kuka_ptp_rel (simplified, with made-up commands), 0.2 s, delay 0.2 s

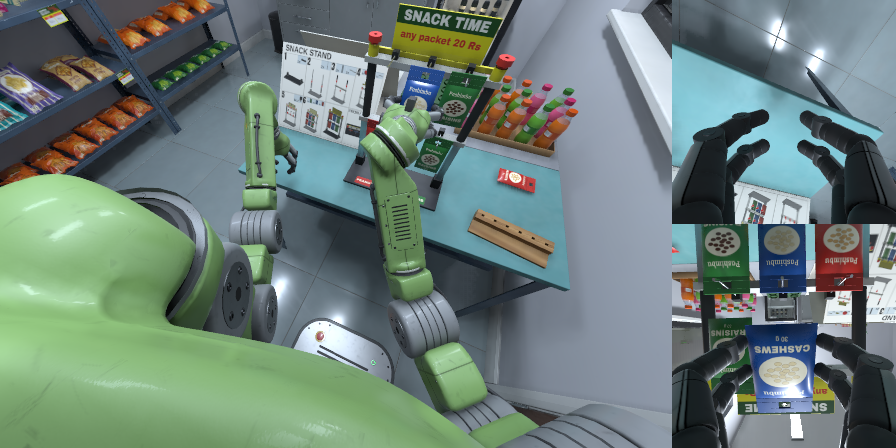R joints -40 -2 71 66 -15 -87 -36, 629 63 317, 95 -1 -30, 1 100 0, 70, tips 19 -45 146, 18 41 147, -18 42 147, -18 -44 147. L joints 26 3 70 48 59 -145 -36, 533 417 90, 16 6 -99, -37 93 -1, 32, tips 18 24 147, 18 -24 147, -18 -24 146, -18 24 146. Torso joints 560. Base. Camera 95 29 641, 47 20 -86, 40 -92 0

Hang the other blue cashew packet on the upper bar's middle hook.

R: PTP_REL {A1 0.27, A2 0.28, A3 -0.17, A4 -0.30, A5 0.07, A6 0.35, A7 -0.16}
R: GRIP(55.4)
L: GRIP(32.1)
